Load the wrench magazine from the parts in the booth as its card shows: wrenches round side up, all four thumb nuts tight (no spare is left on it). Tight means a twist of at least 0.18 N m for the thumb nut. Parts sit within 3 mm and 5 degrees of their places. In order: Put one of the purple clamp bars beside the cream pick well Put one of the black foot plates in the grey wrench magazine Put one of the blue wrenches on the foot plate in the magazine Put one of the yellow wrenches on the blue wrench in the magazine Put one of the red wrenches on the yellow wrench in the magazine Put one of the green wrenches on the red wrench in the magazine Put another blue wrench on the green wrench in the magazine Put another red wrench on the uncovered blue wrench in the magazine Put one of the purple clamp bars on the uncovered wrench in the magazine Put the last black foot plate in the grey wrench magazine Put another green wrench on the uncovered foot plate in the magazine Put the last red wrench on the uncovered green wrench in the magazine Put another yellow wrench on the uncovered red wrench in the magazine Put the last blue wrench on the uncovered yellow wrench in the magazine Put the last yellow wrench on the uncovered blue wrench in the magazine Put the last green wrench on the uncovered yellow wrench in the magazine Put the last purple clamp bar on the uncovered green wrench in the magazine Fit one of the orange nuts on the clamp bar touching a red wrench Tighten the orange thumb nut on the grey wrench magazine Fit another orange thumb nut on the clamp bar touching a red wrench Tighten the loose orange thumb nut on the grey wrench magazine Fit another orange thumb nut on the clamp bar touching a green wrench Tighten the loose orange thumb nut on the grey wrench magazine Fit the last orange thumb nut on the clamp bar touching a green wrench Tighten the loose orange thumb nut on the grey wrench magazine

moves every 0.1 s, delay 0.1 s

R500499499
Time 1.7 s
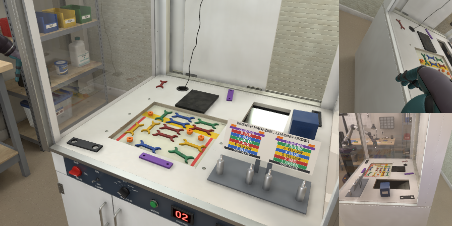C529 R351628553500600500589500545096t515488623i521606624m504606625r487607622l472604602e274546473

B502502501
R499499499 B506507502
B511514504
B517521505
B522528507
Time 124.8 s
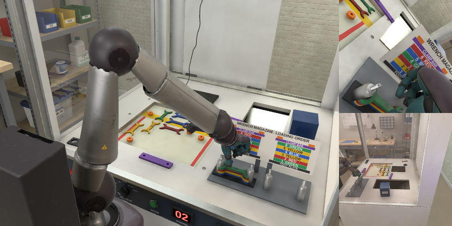C529 R554655442520598494549496587012t517528606i518566608m506543573r490540563l479538557e471548392

R451502540500499499500
R456507544
R463509549499499499500r500501501
R471511555
R478512560e497508545
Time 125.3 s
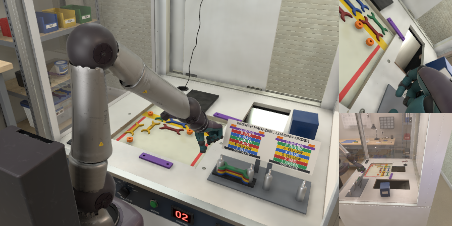C529 R535655459521598493548496587011t517528606i518566608m506543574r490540566l478538559e462547394

R483511564500500499500e495511552
R487510564e492515555
R489511564e489518555
R489512564500500499500e488522554
R490511564e487525552
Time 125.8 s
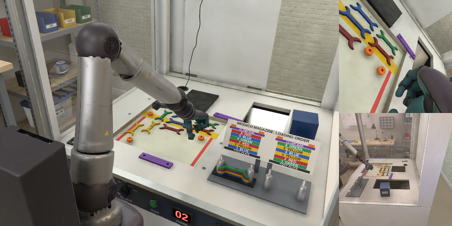C529 R528660486521597492548497588011t517528606i518566608m506543574r490540566l478538559e460552416

R491511563
R492512563500500499500
R491514563
R491514562500499499500
R491514562
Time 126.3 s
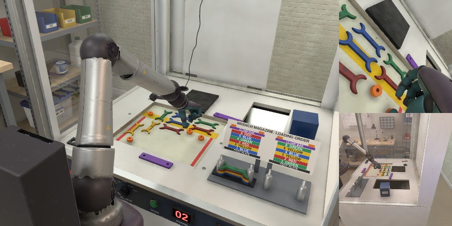C529 R524665515522597491548497588011t517528606i518566608m506543574r490540566l478538559e455564438

R491514563
R492513563500500499500
R493512560
R494511553
R495509543501500499500
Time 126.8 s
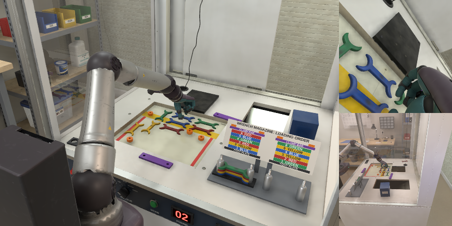C529 R521671542523597490548498588011t517528606i518566608m506543574r490540566l478538559e453582456

R497506529
R498503515
R500500505
hold
hold
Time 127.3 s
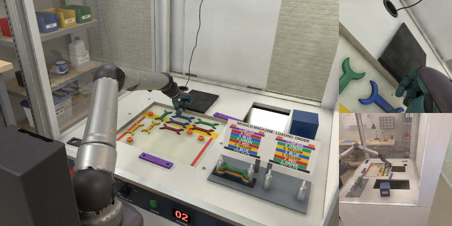C529 R519674555524597490548497588011t517528606i518566608m506543574r490540566l478538559e454593462

hold
hold
hold
R501498498
hold
hold
R501499499
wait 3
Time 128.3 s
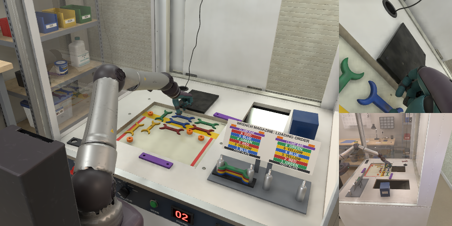C529 R520674555524597491548497588011t517528606i518566608m506543574r490540566l478538559e455593462

R501504499t500501499i500498499l501501500
R501509499t500504498i500496498m500500499r500500498l501501499
R501515499t500502499i500498499m500500501r500500499l500501500
R500516498500499500500t501505499i501496499m500500498r500500498l500500499
R500516498t500498501i500501501m500500501r500500501l500500501
R500513498t500498501
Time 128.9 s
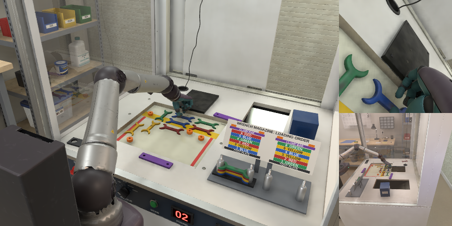C529 R520679555524597491547497588005t518532605i518562606m506543573r490540565l479539559e455596464

R500508499
hold
Ri500501501
hold
hold
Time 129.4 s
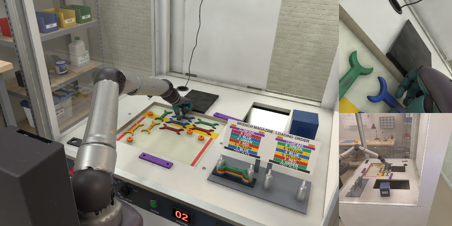C529 R520681555525596493547494588009t517530606i518563608m506543574r490540566l479539560e455596464

Rt500504501i501495500
hold
Rt500504500i501494500
Rt500501500i500499500
Rt501502498i501497498m500500499r500500499l500500499
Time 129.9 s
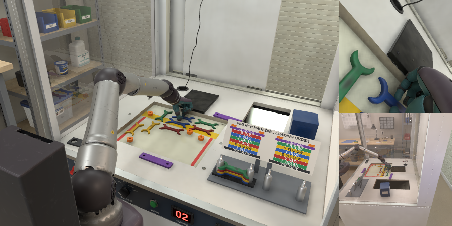C529 R520681555525597492547495588003t517532607i518558608m506543574r490540566l479539560e455596464

Rt501506497i501494497m500500497r500500497l500500497
R501500499t501508496i501492496l501500497
R501498499m500500497r500500497
R502492498m500500497r500500497l501501498
R501486498i502492495m500500497l500500498
R500478499t501506496i502493496m500500497r500500497l500500498
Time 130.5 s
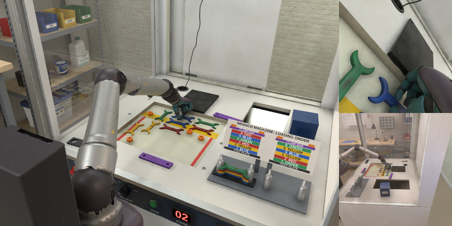C529 R520681555525596491547497588003t518533607i518558608m506543570r490540562l479540556e455596464

R499475499t500503497i501496497m500500497l500500498
R499481499t500502498i500497498m500500497r500501497l500501498
R500489499m500500497l500501498
Rm500501498
Rr500501499l500501499
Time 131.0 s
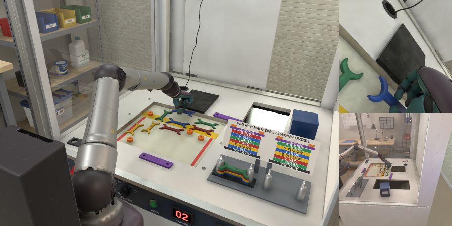C529 R520673555525596491547497588003t518533606i518559608m506543565r490541558l478541553e455592462

hold
hold
R502496488
R504493475
R505489458
R506487446
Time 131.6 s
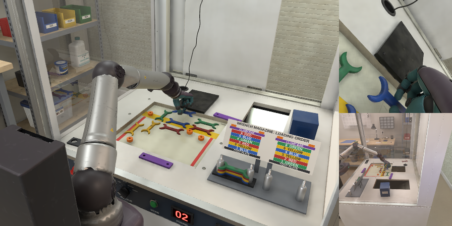C529 R521672550525596491547496588003t518533606i518559608m506544564r490542557l478542552e455589460

R508485437
R509484433500499501500
R510485432
R510485432t500502498i501495497m500501499r499501499
R509486433t500503498i501494497l500500499
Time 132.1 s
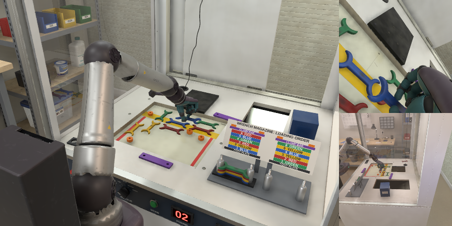C529 R524666523524597492546496589003t518533606i518559608m506544564r490542557l478542552e455570445

R508485433i501495497
R508484432500499501500i501494497
R507483431i501495498
R508482430i501494497
R508483430t499504497
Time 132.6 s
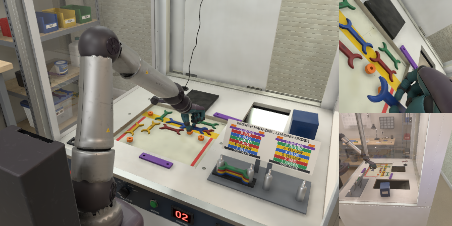C529 R527659494524597492545496589004t518533606i518559608m506545563r490543556l478542551e459555423

R509484431t499505497i501493496
R512485431500499501500t500506496i502492495
R518486434t500507496i502491495e501490450
R527487437t500504498i501494497m500500499r500501499e499494462
R537490444t500503498i501495497
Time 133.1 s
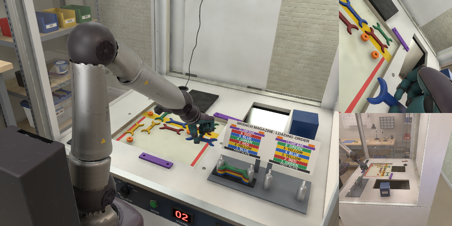C529 R532653465523597493545496589004t518533606i519558608m506545563r490543556l478542551e461547397

R546495451t500501498i500496498
R553499459500499500500m500500501
R553503465r500500501
R545505473t500503499i501495498
R533506480t500504498i501494497
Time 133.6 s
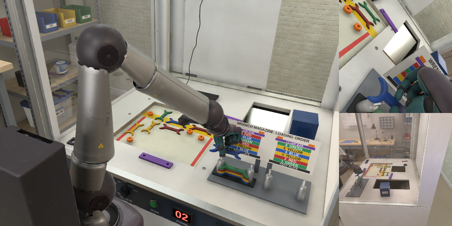C529 R552651446522597493544496590004t518533606i518558608m506545563r490543556l478542551e467547393

R519504489t500505498r500500499
Rt500502498i501497498m500500499
R502500498
R500500499500500500500m500499500
Rr500500501
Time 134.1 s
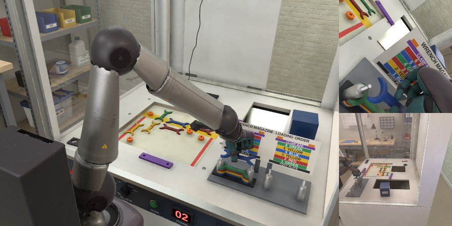C529 R559653442523597493544496590004t518533606i519559608m506545563r490543556l478542551e473549394

hold
R498504499500501501500
R496512499501503502500
R496521499502503503500
R497525499
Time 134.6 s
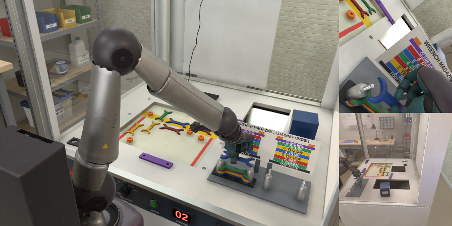C529 R558657442520598493546496589003t518533606i519559608m506544563r490543557l478542551e476549395

R499524499
R499520499
R499513499
R499507500
hold
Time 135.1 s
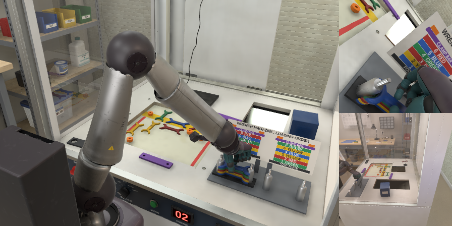C529 R558664442519598494546496588003t518533606i519559608m506544563r490543557l478542551e481551395

hold
Ri500495498
hold
Ri501496498
Rt500501500i501499500
Rt500499500i500501500
Rt500496501i499503500
R499499500t500494501i499505500
R498493497t500496500
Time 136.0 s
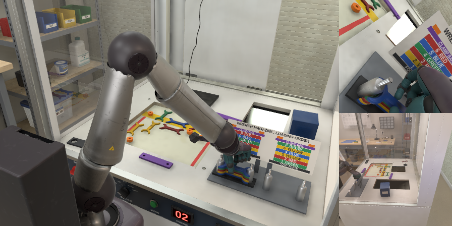C529 R557665442519598494546496588007t518531606i518561608m506544563r490543557l478542551e482551394

R496484495i500504500m500499505r500500503l501499504
R494471493m500499507r500498506l500499503
R490464496m500499507r500499503l501498506
R476469509m500500506r500497504l500500503
R461481524r500498504l500500503
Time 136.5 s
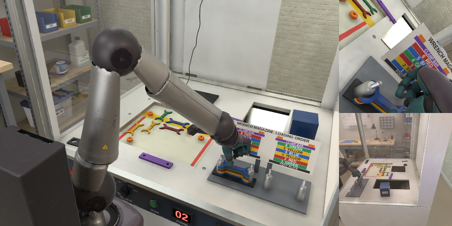C529 R555655441520598494546496588011t518528606i518566608m506543571r490542561l478540556e474549393

R450495537499500499500l500500502
R449503545m500500501
R455509551r500501501
R465512555500501499500l501500501
R480515560500501499500
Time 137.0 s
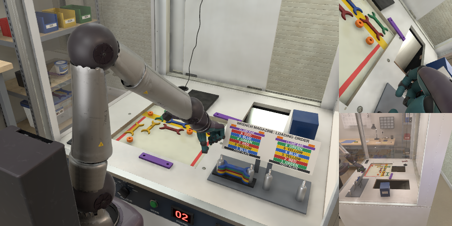C529 R535655461521598493547497588011t518528606i518566608m506543574r490540566l478540559e463547396

R492516563
R501518566500500499500l500499501
R505519566500500499500
R506519567500500499500
R506519567500500499500
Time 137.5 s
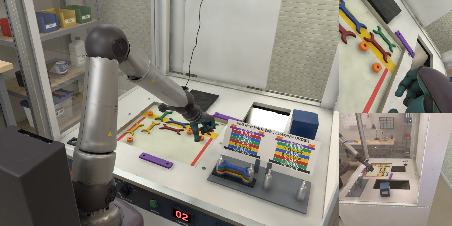C529 R534662486522597492547497588011t518528606i518566608m506543574r490540566l479539560e465552416

R506518567500500498500
R506518566
R506518564500500498500
R507518559
R507515548
